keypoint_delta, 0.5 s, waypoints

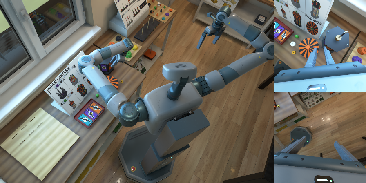R 583 1014 983, 0 100 0, 91 0 42, 128. L -80 1300 984, -42 91 1, -19 -9 98, 30. Base. Camera 1490, 8 87 49, 100 -9 0

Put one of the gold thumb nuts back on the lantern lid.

R500500500501501501501501501 L599586469450465509425450495 B500500500
